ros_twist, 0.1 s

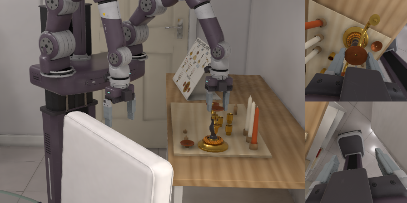R 328 -123 196, 0 0 -100, 0 -100 0, 94. L 465 258 184, 0 0 -100, -56 -83 0, 54. Base. Camera 1423 -1092 751, -66 68 -32, 71 70 2

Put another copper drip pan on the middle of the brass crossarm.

right_twist: {linear: {x: -0.005, y: 0.002, z: 0.002}, angular: {x: 0.00, y: 0.00, z: 0.00}}
right_gripper: {position: 0.094}
left_twist: {linear: {x: -0.040, y: 0.026, z: -0.026}, angular: {x: 0.00, y: 0.00, z: 0.00}}
left_gripper: {position: 0.044}
cmd_vel: {linear: {x: 0.000, y: 0.000}, angular: {z: 0.00}}
